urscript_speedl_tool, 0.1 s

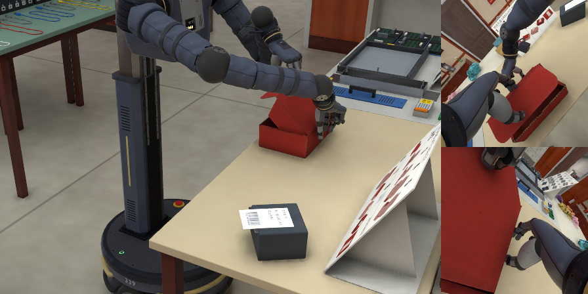R 332 770 1595, 4 100 6, 52 -7 85, 44, tips 15 17 124, 24 76 126, 7 77 125, -10 40 66, -22 39 59. L 213 651 1688, 9 99 -9, -67 13 73, 56, tips 15 -11 124, 23 -82 125, 7 -82 126, -10 -41 66, -21 -39 60. Base. Camera 1624, 1 46 89, 100 -1 0

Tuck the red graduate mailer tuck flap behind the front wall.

speedl(in_tool([0.000, 0.000, 0.000, 0.00, 0.00, 0.00]), a=5) # right
rq_move(137) # right
set_thumb([0.000, 0.000, 0.000]) # right
set_index([0.000, 0.000, 0.000]) # right
set_middle([0.000, 0.000, 0.000]) # right
set_ring([0.000, 0.000, 0.000]) # right
set_little([0.000, 0.000, 0.000]) # right
speedl(in_tool([-0.003, 0.005, 0.066, 0.54, 0.05, -0.01]), a=5) # left
rq_move(110) # left
set_thumb([0.000, 0.000, 0.000]) # left
set_index([0.000, 0.000, 0.000]) # left
set_middle([0.000, 0.000, 0.000]) # left
set_ring([0.000, 0.000, 0.000]) # left
set_little([0.000, 0.000, 0.000]) # left
set_base([0.000, 0.000, 0.00])
